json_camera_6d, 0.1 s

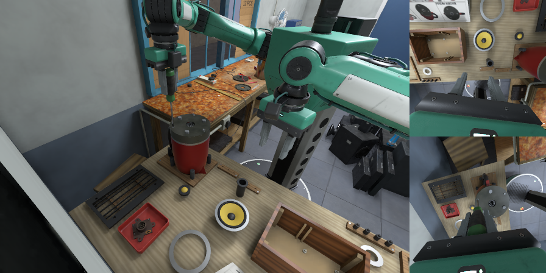R -110 -148 575, -4 79 61, 66 -44 61, 29. L 175 28 475, -4 79 61, -63 -49 60, 50. Base. Camera 602, 4 -79 -61
{"right": {"position": [-0.110, -0.148, 0.575], "rotation": [-0.753, -0.427, 0.501, 0.656, -0.443, 0.611], "gripper": 0.029}, "left": {"position": [0.175, 0.028, 0.475], "rotation": [-0.775, 0.362, -0.518, -0.631, -0.490, 0.602], "gripper": 0.050}, "base": [0.000, 0.000, 0.000]}

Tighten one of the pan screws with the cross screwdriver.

{"right": {"position": [-0.109, -0.144, 0.579], "rotation": [-0.381, -0.580, 0.720, 0.924, -0.209, 0.321], "gripper": 0.000}, "left": {"position": [0.175, 0.028, 0.475], "rotation": [-0.775, 0.362, -0.518, -0.631, -0.490, 0.602], "gripper": 0.050}, "base": [0.000, 0.000, 0.000]}
